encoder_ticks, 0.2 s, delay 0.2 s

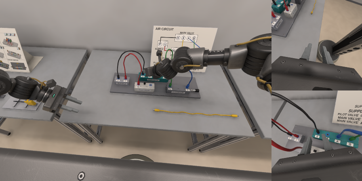R joints 89 19 -112 96 -30 -34 -51, 645 -28 139, 62 37 -69, 45 -89 -7, 35. L joints 90 80 -115 121 -35 27 -137, 364 306 154, 0 -77 -64, -100 -1 0, 34. Torso joints 790. Base. Head 5 54. Camera 122 6 655, 58 5 -81, 8 -100 0
3057,2262,773,3143,1701,1661,1467,35,3073,2958,737,3421,1645,2354,491,34,790,0,0,2048,2100,2667

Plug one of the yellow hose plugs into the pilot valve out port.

3041,2313,856,3208,1563,1733,1835,35,3073,2959,737,3422,1644,2353,491,34,789,0,0,2048,2100,2667
